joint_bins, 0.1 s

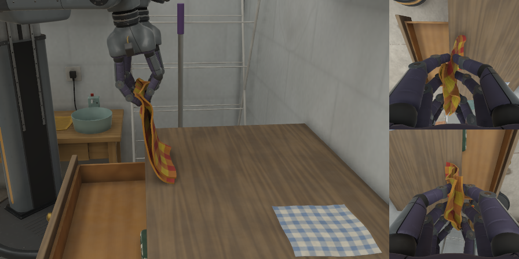R joints 74 34 -69 59 -100 86 -23, 765 -170 1007, 7 16 -98, -70 -69 -16, 1, tips 22 -9 176, 22 12 177, -22 8 177, -22 -12 176. L joints 76 8 -74 59 -114 90 92, 698 -91 993, 12 -1 -99, 71 70 8, 0, tips 22 4 176, 22 -16 177, -22 -12 177, -22 8 176. Torso joints 704. Camera 1467 -866 1314, -57 73 -38, 79 62 1

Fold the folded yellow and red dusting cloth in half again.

137 113 123 109 125 142 125 0 128 128 128 128 128 128 128 128 128 128 128 128 128 130 134 123 137 131 120 0 128 128 128 128 128 128 128 128 128 128 128 128 128
